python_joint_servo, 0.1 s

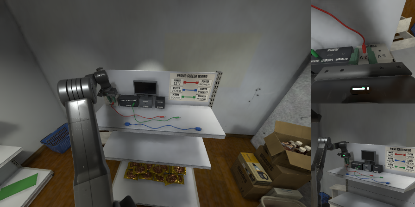R joints 20 52 41 -8 74 30, 705 -332 62, 17 -19 -97, 75 66 -1, 23. Torso joints 480. Base. Camera -100 -61 524, 63 -57 -53, -67 -74 0
arm.servo_j([0.347, 0.916, 0.714, -0.133, 1.287, 0.522])
arm.gripper.move(0.023)
torso.move(0.480)
base.move(0.000, 0.000, 0.000)

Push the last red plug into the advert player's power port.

arm.servo_j([0.368, 0.874, 0.767, -0.149, 1.277, 0.586])
